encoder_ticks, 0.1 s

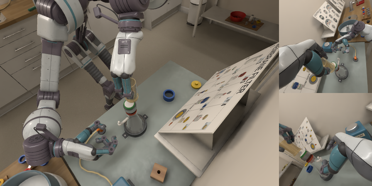R joints 25 36 41 102 101 -73 26, 593 -528 976, 25 93 -26, 97 -26 1, 28, tips 24 24 133, 25 91 135, 8 54 92. L joints 131 -4 -84 84 86 -63 26, 618 -403 1134, -1 1 -100, -41 91 1, 36, tips 21 -28 153, 30 -84 154, 6 -86 154. Torso joints 400. Camera 848 -641 1525, -37 47 -80, 86 51 -9
2330,2460,2512,3213,3197,1216,2339,28,24,24,133,25,91,135,8,54,92,3542,2008,1098,3001,3024,1329,2340,36,21,-28,153,30,-84,154,6,-86,154,400

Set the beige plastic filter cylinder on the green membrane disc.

2328,2458,2510,3211,3195,1216,2336,29,24,24,133,25,91,135,8,54,93,3559,1993,1064,2983,3042,1366,2341,20,21,-39,151,30,-78,153,6,-81,153,403
